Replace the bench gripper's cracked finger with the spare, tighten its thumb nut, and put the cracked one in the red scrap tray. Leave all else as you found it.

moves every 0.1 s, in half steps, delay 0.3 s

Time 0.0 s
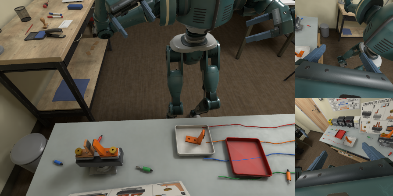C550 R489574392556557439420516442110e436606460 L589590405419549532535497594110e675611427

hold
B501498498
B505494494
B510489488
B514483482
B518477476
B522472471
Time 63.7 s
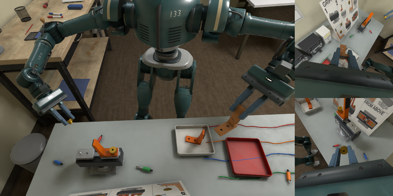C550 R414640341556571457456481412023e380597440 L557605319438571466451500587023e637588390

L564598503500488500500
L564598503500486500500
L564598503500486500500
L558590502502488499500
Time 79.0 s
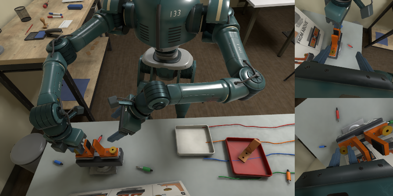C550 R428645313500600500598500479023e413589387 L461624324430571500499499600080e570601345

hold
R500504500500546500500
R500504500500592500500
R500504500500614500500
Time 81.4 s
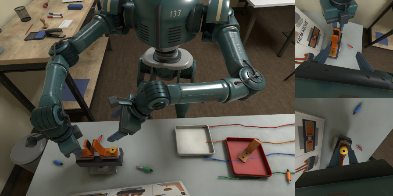C550 R428646313500600501450499586023e413592386 L461624324430571500499499600080e570601345

R500502500498616501500
R500502500498616501500
R500502500500608500500
R500502500500570500500
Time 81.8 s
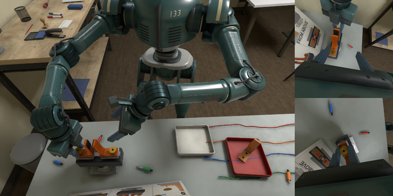C550 R428646313500600501531499595023e414593386 L461624324430571500499499600080e570601345

hold
hold
hold
R500498500
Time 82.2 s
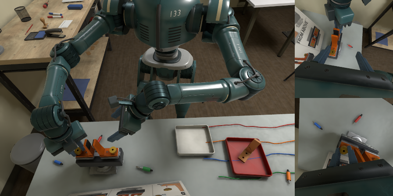C550 R428646313500600501580500560023e414594386 L461624324430571500499499600080e570601345

R500494500
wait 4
R500492500
R500488500
hold
hold
R500488500498500501510
R500488500498500501508
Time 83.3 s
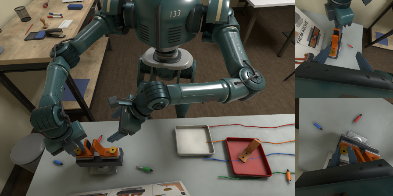C550 R428646313500600501580499560023e414594386 L461624323430571500499499600080e570601345

hold
hold
hold
hold
R500502503502492499500
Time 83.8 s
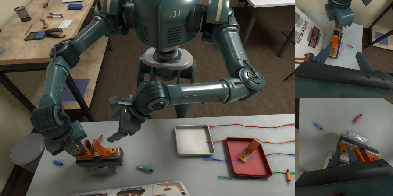C550 R428646313500600501580500560023e414594386 L461624323430571500499499600080e570601345

R500508503502454499500
R501506502500412500500
R501502502500390500500
R500500500501386502500
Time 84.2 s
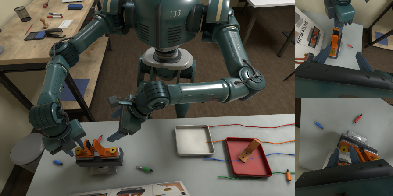C550 R428644313500600500577500564031e414593386 L461624324430571500499499600080e570601345

R500502500501384502500
R500502500500384500500
R500500500500386500500
R500500500500386500500
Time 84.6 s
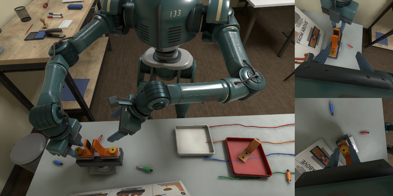C550 R428645313500600500509500600031e413592386 L461624324430571500499499600080e570601345

R500502500500384500500
R500502500500384500500
R500500500500384500500
R500500500500384500500
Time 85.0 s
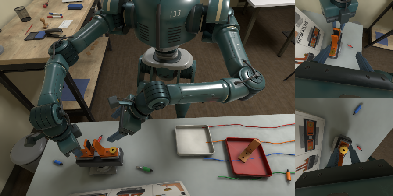C550 R428645313500600501432500574031e413592386 L461624324430571500499499600080e570601345

R500500500500386500500
R500500500500386500500
R500500500500384500500
R500502500500384500500
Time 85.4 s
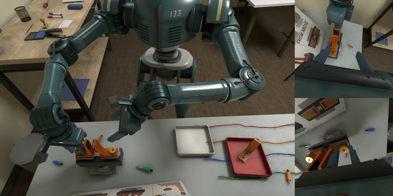C550 R428645313500600500400500499031e413591386 L461624324430571500499499600080e570601345

R500502500500386500500
R500500500500386500500
R500500500500384500500
R500500500500384500500
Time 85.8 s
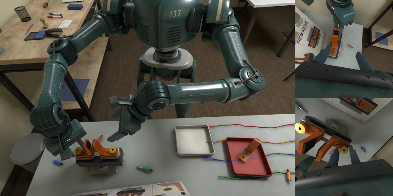C550 R428645313500600500427500432031e413590386 L461624324430571500499499600080e570601345

R500500500500386500500
R500500500500384500500
R500500500500384500500
R500500500501386502500
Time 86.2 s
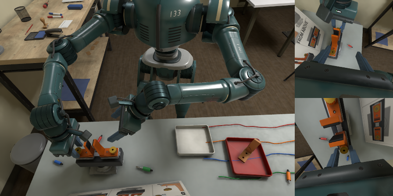C550 R428645313500600500501500400031e413590386 L461624324430571500499499600080e570601345

R500500500501386502500
R500502500500392500500
R500500500500430500500
R500500500
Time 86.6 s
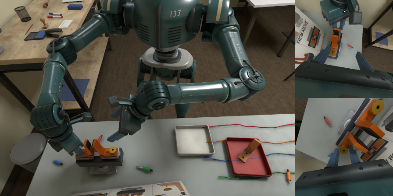C550 R428645313500600500581500442031e413590386 L461624324430571500499499600080e570601345

hold
R500500500500500500469
hold
hold
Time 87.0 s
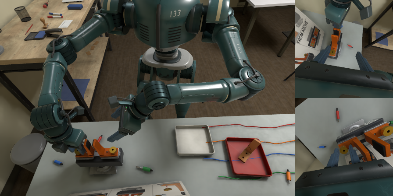C550 R428646313500600500598500480031e413589386 L461624324430571500499499600080e570601345

hold
R500500500500508500500
R500500500500548500500
R500500500500590500500
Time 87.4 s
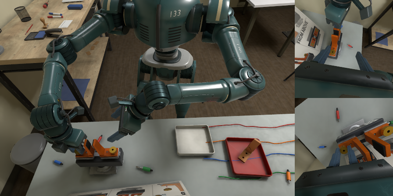C550 R428646313500600500598500480023e413589386 L461624324430571500499499600080e570601345

R500500500500610500500
R500500500499614498500
R500500500499616498500
R500500500500616500500
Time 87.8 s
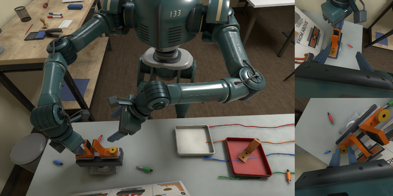C550 R428646313500600500581500441023e413589386 L461624324430571500499499600080e570601345

R500500500500616500500
R500502500500614500500
R500502500500614500500
R500502500500614500500
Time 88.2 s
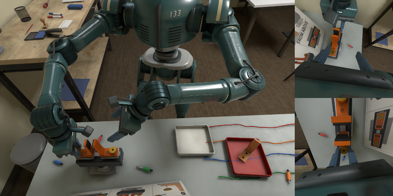C550 R428646313500600501520501402023e413590386 L461624324430571500499499600080e570601345

R500502500498616501500
R500502500498616501500
R498500501500616500500
R500502500500614500500
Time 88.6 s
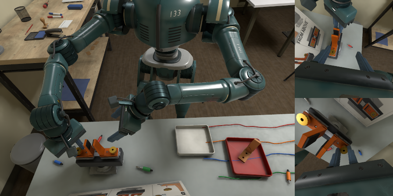C550 R428646313500600501433501426023e413590386 L461624324430571500499499600080e570601345

R500502500498616501500
R500502500498616501500
R501502502500614500500
R501502502500614500500
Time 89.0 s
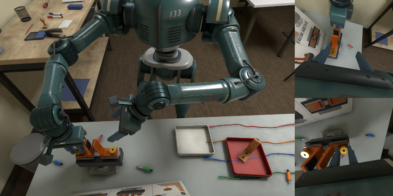C550 R428646313500600501400500500023e413591386 L461624324430571500499499600080e570601345

R501502502500616500500
R501502502500616500500
R501502502500614500500
R501502502500614500500
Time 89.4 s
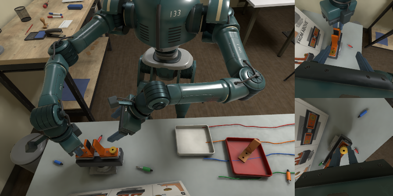C550 R428646313500600500433500574023e413591386 L461624324430571500499499600080e570601345

R500502500500616500500
R500502500499616498500
R500502500499614498500
R500502500500608500500
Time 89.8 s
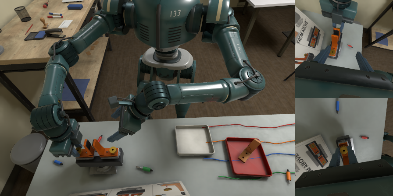C550 R428646313500600501510499599023e413592386 L461624324430571500499499600080e570601345

R500502500500570500500
hold
R500502500500504500500
hold
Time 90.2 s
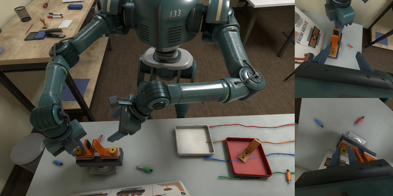C550 R428646313500600500578500563023e413593386 L461624324430571500499499600080e570601345

hold
R500502500500498500510
R500502500500498500508
hold
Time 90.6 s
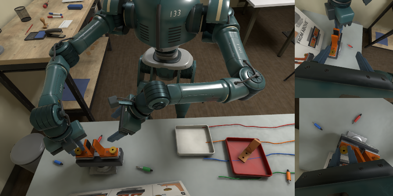C550 R428646313500600500581500559023e413593386 L461624324430571500499499600080e570601345

hold
R500498500500492500500
R500498500500454500500
R500498500500412500500
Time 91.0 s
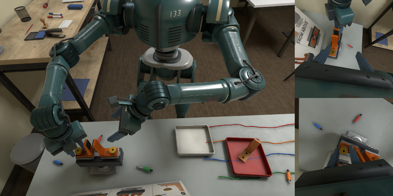C550 R428646313500600501580499559031e413593386 L461624324430571500499499600080e570601345

R500500500500390500500
R502500499500386500500
R500500500498384501500
R500500500498384501500
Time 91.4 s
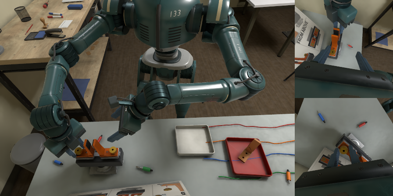C550 R428646313500600501557499582031e413593386 L461624324430571500499499600080e570601345

R500500500500384500500
R500500500500386500500
R500500500500384500500
R500500500501386502500
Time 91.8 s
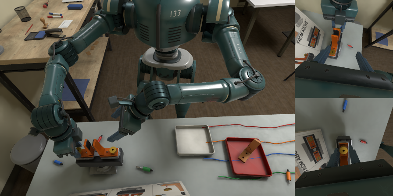C550 R428646313500600500468500595031e413592387 L461624324430571500499499600080e570601345

R499500498501384502500
R500500500500384500500
R500500500500384500500
R500500500500386500500
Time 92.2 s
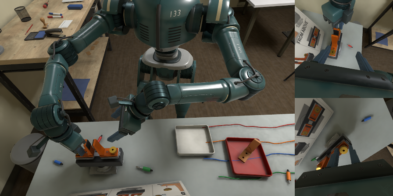C550 R428646313500600500413500549031e413591386 L461624324430571500499499600080e570601345

R502500499500386500500
R500500500500386500500
R500500500500384500500
R500500500500384500500
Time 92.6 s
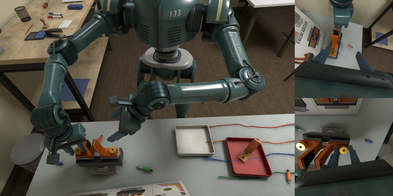C550 R428646313500600500409500458031e413591386 L461624324430571500499499600080e570601345

R500500500500384500500
R500500500500386500500
R500500500501386502500
R500500500501384502500
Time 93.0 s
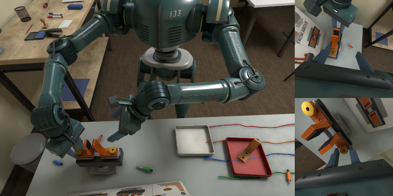C550 R428646313500600500460500408031e413590386 L461624324430571500499499600080e570601345

R500498500500384500500
R500498500500386500500
R500500500500386500500
R500500500501392502500
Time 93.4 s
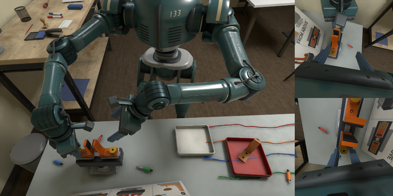C550 R428646313500600500551500414031e413590386 L461624324430571500499499600080e570601345

R500500500501430502500
R500500500500474500500
hold
R500500500500500500469
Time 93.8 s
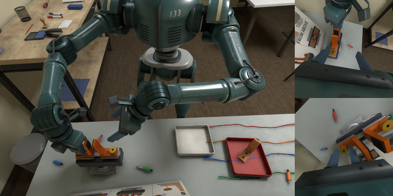C550 R428646313500600500597500475031e413589386 L461624324430571500499499600080e570601345

R500500500
hold
hold
R500500500500508500500
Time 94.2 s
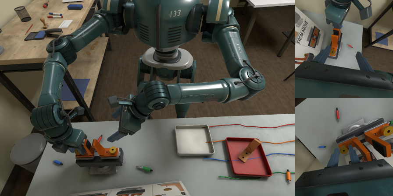C550 R428646313500600500598500480026e413589386 L461624324430571500499499600080e570601345

R500500500500548500500
R500500500500590500500
R500500500500610500500
R500500500499614498500
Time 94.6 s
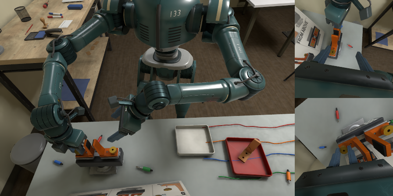C550 R428646313500600500598500478023e413589386 L461624324430571500499499600080e570601345

R500500500499614498500
R500500500500616500500
R500500500500616500500
R500500500499616498500
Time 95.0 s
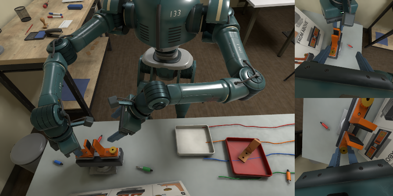C550 R428646313500600500559500419023e413590386 L461624324430571500499499600080e570601345

R500500500499614498500
R500500500500614500500
R500500500500614500500
R500500500498616501500
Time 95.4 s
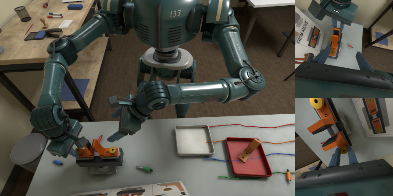C550 R428646313500600500469501405023e413590386 L461624324430571500499499600080e570601345

R500500500498616501500
R500500500500616500500
R500500500500616500500
R500500500500616500500
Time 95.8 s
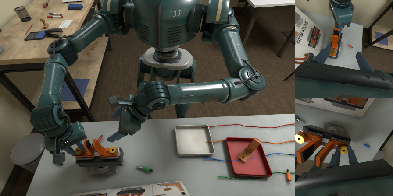C550 R428646313500600500409500460023e413590386 L461624324430571500499499600080e570601345

R500500500500614500500
R500500500500614500500
R500500500500616500500
R500502500500616500500
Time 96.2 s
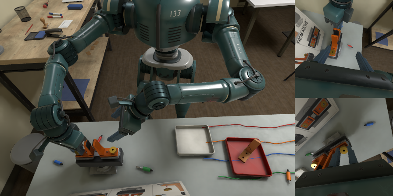C550 R428646313500600500409500541023e413591386 L461624324430571500499499600080e570601345

R500502500500616500500
R500502500500616500500
R500502500500614500500
R500502500500614500500
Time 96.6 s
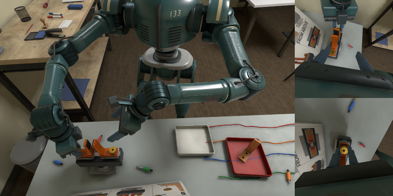C550 R428646313500600500469500595023e413592386 L461624324430571500499499600080e570601345

R500502500500616500500
R500502500500608500500
R500502500500568500500
R500500500500526500500
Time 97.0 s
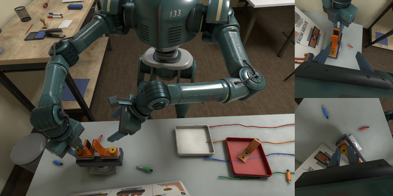C550 R428646313500600500550500587023e413592386 L461624324430571500499499600080e570601345

hold
hold
hold
hold
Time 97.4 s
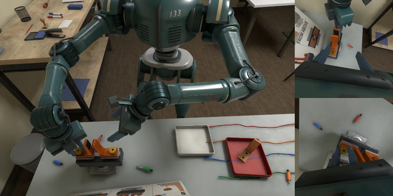C550 R428646313500600500580500560023e413593386 L461624324430571500499499600080e570601345

R500502500
R500506500
hold
hold
R500506500500500500510
R500506500500500500508
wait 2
R500500500500492500500
R500500500500454500500
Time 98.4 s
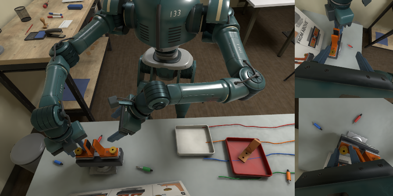C550 R428647313500600501580500560031e413593386 L461624324430571500499499600080e570601345

R500500500500412500500
R500498500500390500500
R500500500500386500500
R500500500500386500500
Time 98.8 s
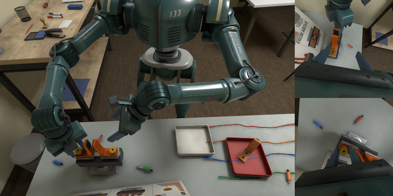C550 R428647313500600501572499570031e413593386 L461624324430571500499499600080e570601345

R500500500500384500500
R500500500500384500500
R500500500500384500500
R500500500498384501500
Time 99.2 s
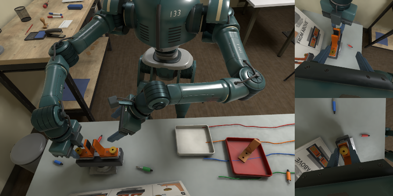C550 R428647313500600501499499600031e413592386 L461624324430571500499499600080e570601345

R499500498498386501500
R499500498500386500500
R500500500500384500500
R502500499500384500500
